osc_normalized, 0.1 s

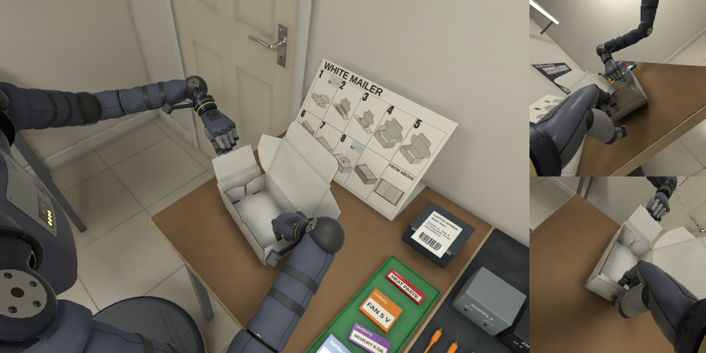R 519 -157 844, 3 3 -100, 6 100 3, 0, tips 16 38 121, 17 55 121, 6 46 60, -10 43 56, -22 41 51. L 526 159 888, 0 -47 -88, 1 88 -47, 19, tips 15 -23 124, 15 -70 125, 6 -43 74, -10 -40 66, -21 -39 59. Base. Camera 245 -478 1569, 37 55 -75, 84 -55 1

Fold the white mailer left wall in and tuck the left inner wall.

[0.000, 0.000, 0.000, 0.000, 0.000, 0.000, 1.00, 0.000, 0.000, 0.000, 0.000, 0.000, 0.000, 0.000, 0.000, 0.000, 0.000, 0.000, 0.000, 0.000, 0.000, 0.000, 0.000, -0.002, 0.002, 0.000, 0.000, 0.000, 0.57, 0.000, 0.000, 0.000, 0.000, 0.000, 0.000, 0.000, 0.000, 0.000, 0.000, 0.000, 0.000, 0.000, 0.000, 0.000, 0.000, 0.000, 0.000]
